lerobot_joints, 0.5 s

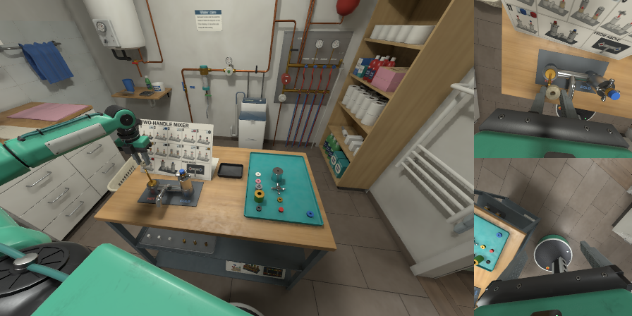R joints 100 83 -82 123 -79 104 -104, 420 -421 1142, 0 0 -100, -57 -82 0, 110. L joints 57 88 -57 101 89 -91 29, 471 586 1024, 0 0 -100, 27 -96 0, 28. Torso joints 679. Base. Camera 133 30 1480, 71 26 -65, 35 -94 0
{"right_j1.pos": 100.1, "right_j2.pos": 83.0, "right_j3.pos": -81.6, "right_j4.pos": 123.1, "right_j5.pos": -78.7, "right_j6.pos": 104.3, "right_j7.pos": -103.6, "right_grip.pos": 100, "left_j1.pos": 57.0, "left_j2.pos": 87.7, "left_j3.pos": -56.7, "left_j4.pos": 101.1, "left_j5.pos": 88.7, "left_j6.pos": -90.6, "left_j7.pos": 28.7, "left_grip.pos": 26, "t1.pos": 679.3, "forward.pos": 0.0, "left.pos": 0.0, "turn_left.pos": 0.0}

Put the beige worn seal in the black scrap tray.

{"right_j1.pos": 100.0, "right_j2.pos": 83.0, "right_j3.pos": -81.7, "right_j4.pos": 123.2, "right_j5.pos": -78.9, "right_j6.pos": 104.2, "right_j7.pos": -103.6, "right_grip.pos": 100, "left_j1.pos": 62.9, "left_j2.pos": 77.9, "left_j3.pos": -59.1, "left_j4.pos": 106.1, "left_j5.pos": 85.8, "left_j6.pos": -95.7, "left_j7.pos": 42.1, "left_grip.pos": 21, "t1.pos": 680.5, "forward.pos": -0.1, "left.pos": 0.0, "turn_left.pos": 0.0}
